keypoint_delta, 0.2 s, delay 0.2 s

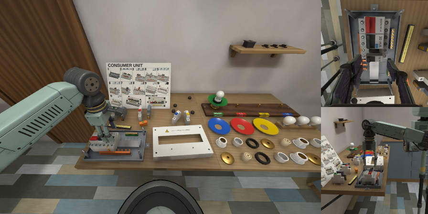R -220 397 277, 0 100 1, 1 -1 100, 56. Base. Head 0 42. Camera 515, 0 67 74, 100 0 0

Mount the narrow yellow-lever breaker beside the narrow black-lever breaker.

R537499515500500495500500505 B500500500
